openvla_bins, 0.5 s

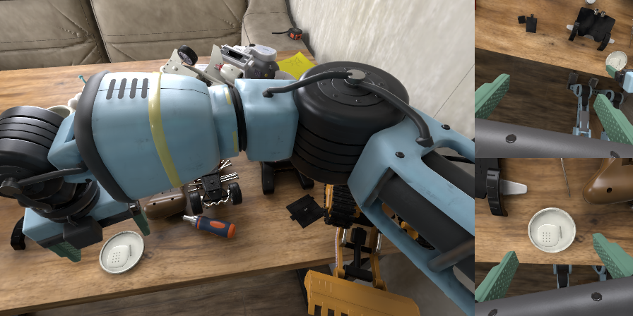R -205 133 398, 0 66 75, 92 -30 27, 97. L -439 -1 183, 0 66 75, 99 -11 10, 110. Camera 452, 0 -66 -75

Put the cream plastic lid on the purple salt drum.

125 143 147 129 129 128 238 128 128 128 128 128 128 255
